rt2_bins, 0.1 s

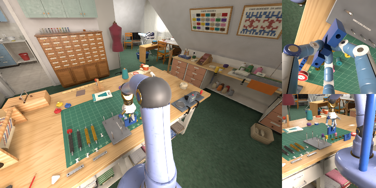R 472 -84 169, -1 0 -100, 100 3 -1, 13, tips 0 -19 146, 12 6 144, -11 5 144. Camera 15 105 749, 68 -42 -60, -52 -85 0

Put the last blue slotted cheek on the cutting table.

0 126 117 126 128 129 128 255 128 128 128 128 128 128 128 128 128
